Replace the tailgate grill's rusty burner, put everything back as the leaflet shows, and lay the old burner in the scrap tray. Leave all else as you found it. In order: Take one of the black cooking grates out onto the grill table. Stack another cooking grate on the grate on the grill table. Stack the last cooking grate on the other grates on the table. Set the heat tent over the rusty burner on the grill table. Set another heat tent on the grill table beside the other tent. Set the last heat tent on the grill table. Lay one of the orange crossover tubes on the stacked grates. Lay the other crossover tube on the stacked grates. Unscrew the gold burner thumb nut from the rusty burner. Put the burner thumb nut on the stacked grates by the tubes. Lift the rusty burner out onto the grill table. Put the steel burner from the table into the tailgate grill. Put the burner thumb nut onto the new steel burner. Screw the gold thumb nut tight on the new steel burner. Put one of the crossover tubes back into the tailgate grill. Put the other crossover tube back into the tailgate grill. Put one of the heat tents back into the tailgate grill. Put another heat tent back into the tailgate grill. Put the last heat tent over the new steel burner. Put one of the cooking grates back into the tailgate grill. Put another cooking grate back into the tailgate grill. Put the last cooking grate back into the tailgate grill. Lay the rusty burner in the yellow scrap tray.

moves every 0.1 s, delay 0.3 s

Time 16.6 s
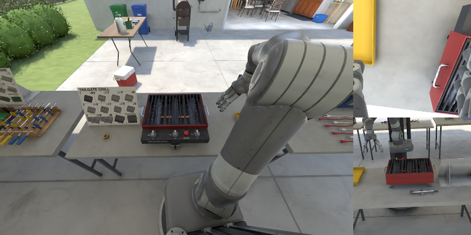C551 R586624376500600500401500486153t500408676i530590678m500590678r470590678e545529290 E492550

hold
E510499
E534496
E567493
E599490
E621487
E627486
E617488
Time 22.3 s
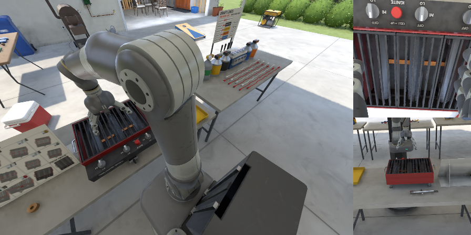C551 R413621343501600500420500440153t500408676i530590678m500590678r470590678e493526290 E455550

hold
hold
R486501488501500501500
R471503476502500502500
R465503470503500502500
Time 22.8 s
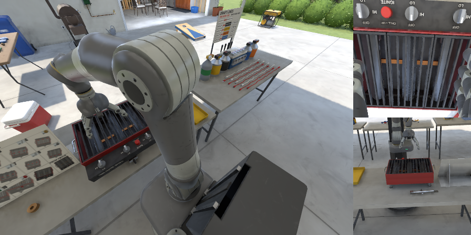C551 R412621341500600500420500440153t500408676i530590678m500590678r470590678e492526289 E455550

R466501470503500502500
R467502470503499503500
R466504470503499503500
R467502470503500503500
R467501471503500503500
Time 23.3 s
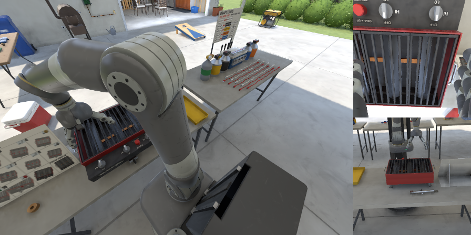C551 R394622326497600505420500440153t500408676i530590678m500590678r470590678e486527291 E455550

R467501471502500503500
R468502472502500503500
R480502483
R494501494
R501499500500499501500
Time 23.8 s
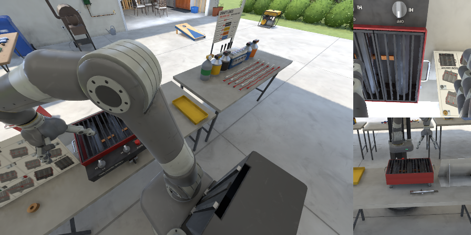C551 R375623310493599510420500441153t500408676i530590678m500590678r470590678e476531293 E455550

hold
R497501499
R483505493503500502500
R467510486505500504500
R460513483506500505500
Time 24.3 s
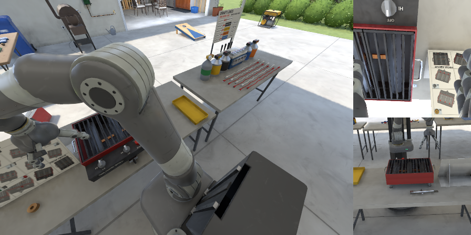C551 R373624309491599511420500440153t500408676i530590678m500590678r470590678e474531293 E455550

R459513484507500505500
R460511484507500506500
R459511482507500506500
R459512482507499506500
R459512483507499506500
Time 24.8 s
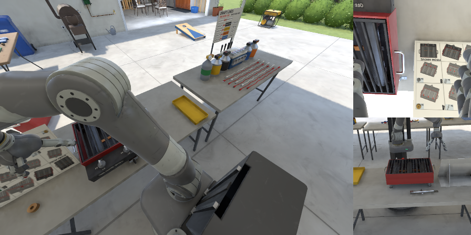C551 R352630301484596522420500440153t500408676i530590678m500590678r470590678e459538292 E455550

R460511484507500506500
R461510483507500506500
R460511483507499506500
R460512483507499506500
R460513483507499506500
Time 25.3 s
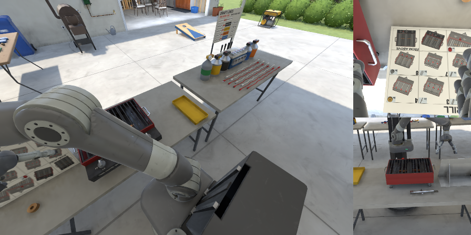C551 R330636291476591534420500440153t500408676i530590678m500590678r470590678e441550285 E455550

R463511484506500506500
R477506490504500505500
hold
hold
hold
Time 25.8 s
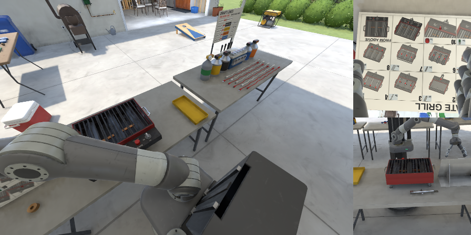C551 R311642283468585543420500441153t500408676i530590678m500590678r470590678e428564275 E455550

R500501500
hold
R508496501499500499500e504494507
R521490502496500497500
R532486502494500496500
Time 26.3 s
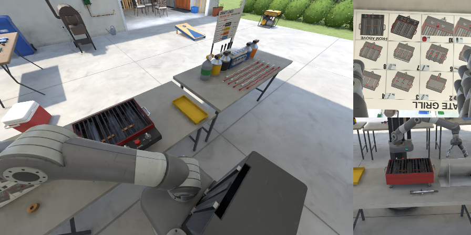C551 R310642283467584543420499440153t500408676i530590678m500590678r470590678e427564275 E455550

R537484501494500495500
R536485500494500495500
R535485501494500495500
R535485502493500494500
R535485501493501494500
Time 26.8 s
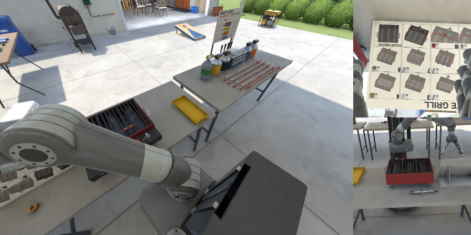C551 R326635284472589535420499440153t500408676i530590678m500590678r470590678e439551282 E455550

R536488507494501495500t500502501i500499500m500499500r500499500
R539493517495500495500t500511504i500494502m500494502r500494502
R541497524496500495500t500505500i500495500m500495500r500495500
R541498525496500496500
R542498524495501496500t500499498i500498499m500498499r500498499
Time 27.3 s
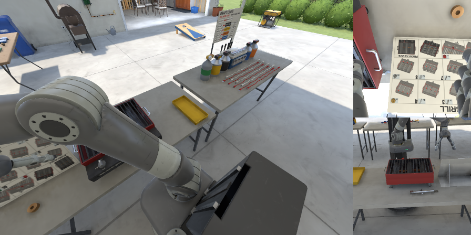C551 R347629287480595525420499440153t500410677i530589679m500589679r470589679e455539288 E455550

R542499524495501496500t500501498i500498499m500498499r500498499
R541500524496500496500t500503499i500496499m500496499r500496499
R540499525496500496500i500496500m500496500r500496500
R541499526496501496500t500504500i500495500m500495500r500495500
R541499526496501496500i500496500m500496500r500496500
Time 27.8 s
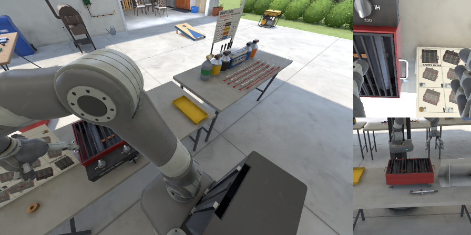C551 R370628300485597518420499440144t500415676i530582678m500582678r470582678e474531289 E455550

R541499525496500496500t500503500i500495500m500495500r500495500
R541498526496500496500t500503500i500496500m500496500r500496500
R542498527496500496500t500503500i500495500m500495500r500495500
R542498525495500496500t500503500i500496500m500496500r500496500
R541499524496501496500t500509500i500495500m500495500r500495500
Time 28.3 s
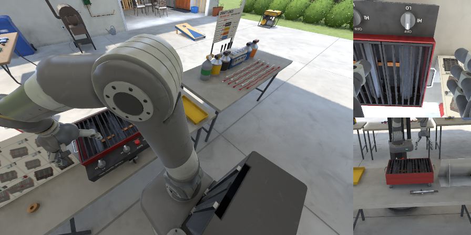C551 R393628314491599511420499440132t500420676i530575678m500575678r470575678e490526285 E455550

R541499524496501495500t500504500i500496500m500496500r500496500
R541499524496500495500t500509499i500495500m500495500r500495500
R540499525496500496500t500502499i500496500m500496500r500496500
R531499519497500497500t500502499i500497500m500497500r500497500
R514499509t500502500
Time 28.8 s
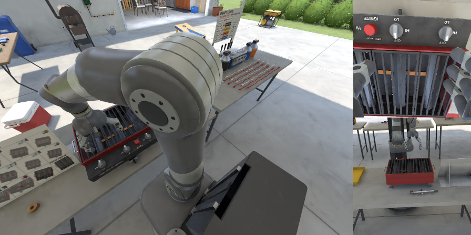C551 R416627327497600502420499440118t500427676i530569678m500569678r470569678e500525280 E455550

R503500502t500501500i500498500m500498500r500498500
Rt500508501i500495500m500495500r500495500
Rt500502500i500499500m500499500r500499500
Ri500501500m500501500r500501500 B504500500
B517500500
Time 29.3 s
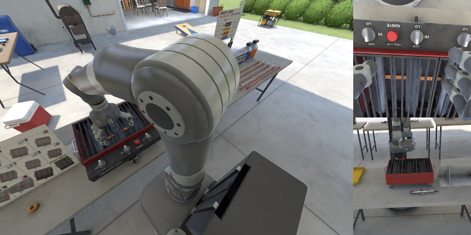C551 R425627332500600500420499440111t500431676i530565678m500565678r470565678e502525278 E455550

B532500500
B543500500
B546500500
B541500500
B529500500
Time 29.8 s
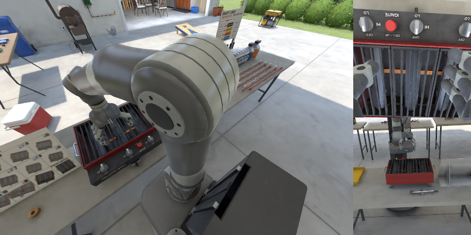C551 R425627332500600500420500440110t500432676i530565678m500565678r470565678e502525278 E455550

B513500500
hold
hold
hold
hold
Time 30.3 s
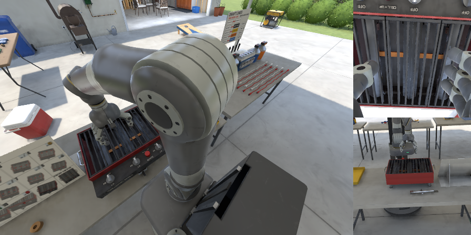C551 R425627332500600500420500440110t500432676i530565678m500565678r470565678e501525279 E455550

E509502
E533506
E564511
E589515
E598516
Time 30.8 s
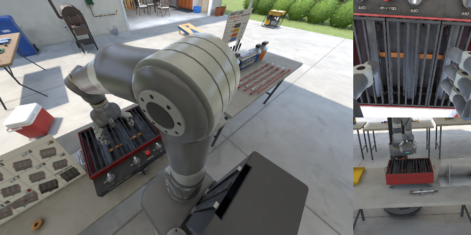C551 R429627335500600500418500443110t500432676i530565678m500565678r470565678e504525279 E457550

E584514
E554509
hold
hold
hold
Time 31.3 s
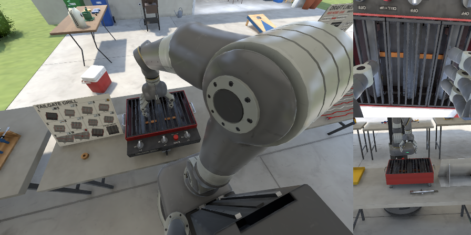C555 R482625356500600500401500484110t500432676i530565678m500565678r470565678e524523272 E483555

hold
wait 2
R498514514t500504500i500496500m500496500r500496500
R497528529t500509500i500491500m500491500r500491500
R496534536t500512500i500488500m500488500r500488500
R497532533500500500500t500510500i500489500m500489500r500489500
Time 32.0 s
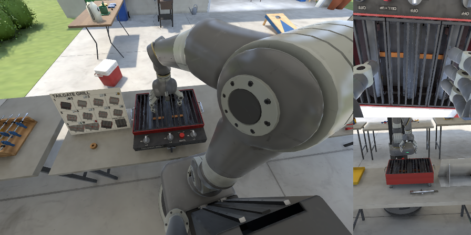C556 R486626357500600500401500488110t500432676i530565678m500565678r470565678e525523275 E485555

R498527524t500507500i500495500m500495500r500495500
R499522515t500505500i500495500m500495500r500495500
R499519510t500496500i500498500m500498500r500498500
R499518509t500509500i500491500m500491500r500491500
R499511507t500503500i500499500m500499500r500499500
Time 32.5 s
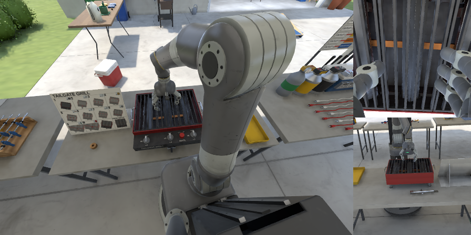C556 R484642373500600499401500488086t500444676i530553678m500553678r470553678e522527295 E485555

R500503502t500512499i500495500m500495500r500495500
Rt500500499i500503500m500503500r500503500
Rt500499500
hold
R500500500
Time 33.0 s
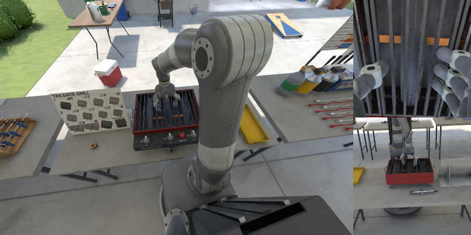C556 R484648376500600499401500488074t500451676i530547678m500547678r470547678e521528300 E485555

hold
R499503500
R499507499
R499508499
R499507500
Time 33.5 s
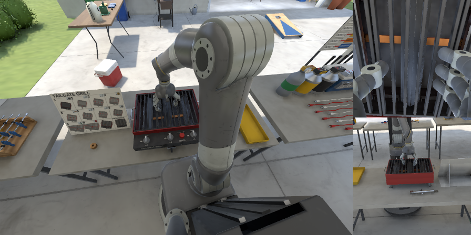C556 R484649376500600500401500488079t500448676i530550678m500550678r470550678e521528300 E485555

R499506500
R499505500
R499505500
R500506500
hold
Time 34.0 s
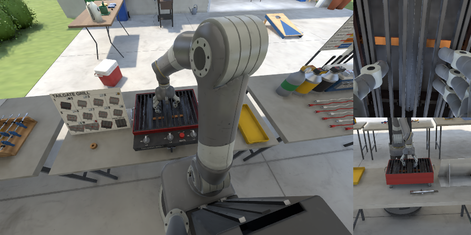C556 R483652376500600500401500488079t500448676i530550678m500550678r470550678e520529302 E485555

hold
Rt500506500i500497500m500497500r500497500
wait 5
R500502500
R500500500
R499499500
R499497500
R499496500
R500496500t500506500i500497500m500497500r500497500
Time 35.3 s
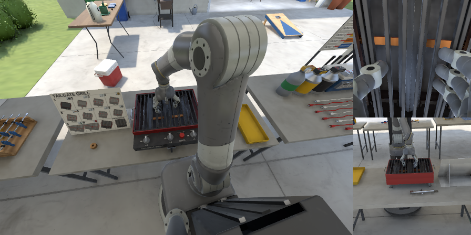C556 R483652376500600500401500488079t500448676i530550678m500550678r470550678e520529302 E485555

R500495500t500506500i500497500m500497500r500497500
R500495500t500506500i500496500m500496500r500496500
R500495500t500506500i500495500m500495500r500495500
R500495500t500499500i500498500m500498500r500498500
R500494500
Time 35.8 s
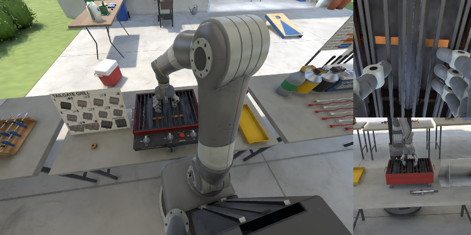C556 R483650376500600500401500488069t500454676i530546678m500546678r470546678e520528300 E485555

R500495500
R500497500
hold
hold
hold
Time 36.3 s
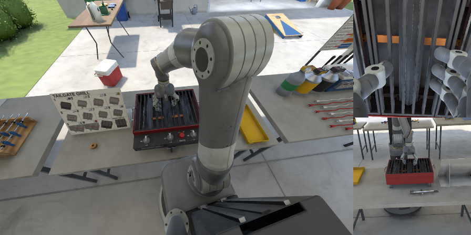C556 R483647376500600500401500488066t500455676i530543678m500543678r470543678e521528299 E485555

R500503500t500498500i500502500m500502500r500502500
R501505500t500496500i500504500m500504500r500504500
R501505500t500496500i500504500m500504500r500504500
R501505500t500496500i500504500m500504500r500504500
R500505500t500496500i500504500m500504500r500504500
R500505501
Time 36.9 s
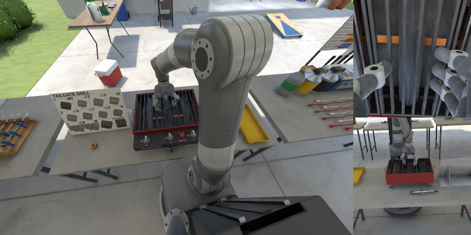C556 R483649376500600500401500488070t500453676i530546678m500546678r470546678e520528300 E485555

hold
R500501500
R500502499
R500503499
R500504500
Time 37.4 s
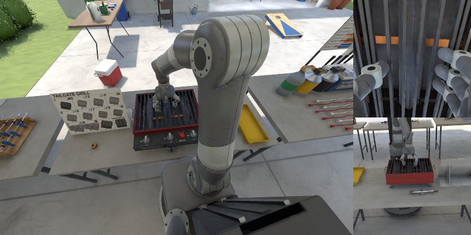C556 R483651376500600500401500488078t500449676i530550678m500550678r470550678e520529301 E485555

R500504500
R500505500t500499500
R500506500
R500506500
R500508500
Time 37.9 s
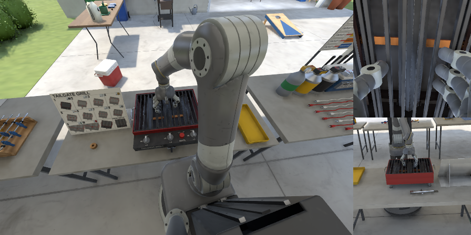C556 R483652376500600500401500488079t500448676i530550678m500550678r470550678e520529302 E485555

Rt500501501
hold
hold
Rt500506500i500497500m500497500r500497500
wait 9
R500506500
R500505500
R500504500
R500503500
R501502500499500501500
R501501500499500502500
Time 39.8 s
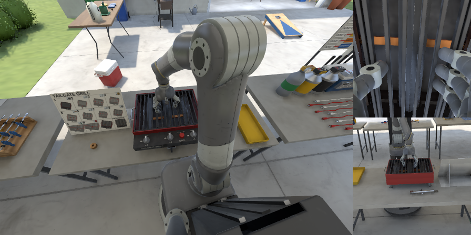C556 R483653376500600500401500488079t500448675i530550678m500550678r470550678e520529302 E485555

R501500500500500503500
R501500500500500503500
R500500500499500503500
R500499500499500503500
R500499500500500503500
R500499500500500503500t500506500i500497500m500497500r500497500
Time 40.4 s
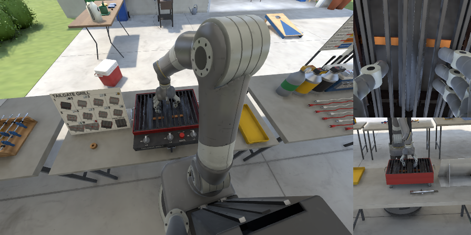C556 R483652376497600499401497488078t500448676i530549678m500549678r470549678e521529302 E485555

hold
Rt500506500r500498500
Rt500506500i500498500m500498500r500498500
Ri500498500m500498500r500498500
Rt500506500i500498500m500498500r500498500
